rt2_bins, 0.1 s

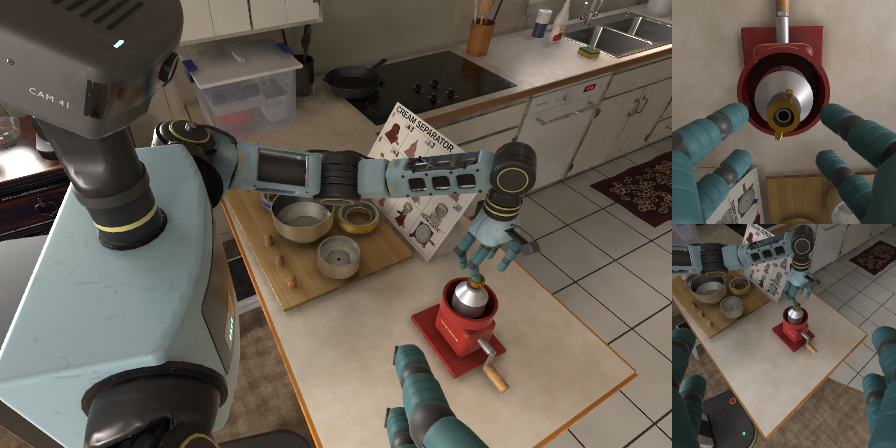R 309 -299 660, 40 75 -53, 89 -45 4, 112, tips 19 -66 131, 19 66 131, -19 66 131, -19 -66 131. L 588 96 263, 1 -5 -100, -98 -20 0, 46, tips 19 31 131, 19 -31 131, -19 -32 131, -19 31 131. Base. Camera 198 -347 864, 15 71 -69, 98 -21 0

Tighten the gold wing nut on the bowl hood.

0 128 128 128 128 128 128 0 128 128 128 128 128 128 128 128 128 128 128 128 128 128 128 129 128 127 151 128 128 128 128 128 128 128 128 128 128 128 128 128 128 128
